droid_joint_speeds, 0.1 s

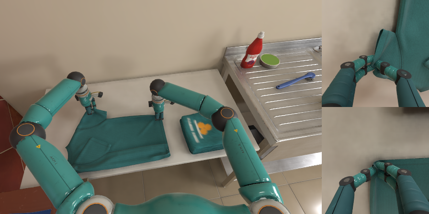R joints 122 21 -80 57 92 -85 -128, 594 73 25, 6 1 -100, -98 -17 -6, 0, tips 0 -7 143, 12 8 145, -12 8 145. L joints 120 80 -98 72 106 -78 26, 607 421 47, 5 1 -100, -98 -17 -5, 0, tips 0 6 143, 12 -7 145, -12 -8 146. Torso joints 355. Base. Camera 34 57 842, 60 0 -80, 1 -100 0

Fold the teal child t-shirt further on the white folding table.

[0.04, 0.16, -0.02, 0.42, -0.15, 0.11, 0.29, 1.00, 0.000, 0.000, 0.000, 0.000, 0.000, 0.000, 0.000, 0.000, 0.000, 0.16, 0.27, 0.06, 0.43, -0.15, -0.05, 0.24, 1.00, 0.000, 0.000, 0.000, 0.000, 0.000, 0.000, 0.000, 0.000, 0.000, 0.000, 0.000, 0.000, 0.00]
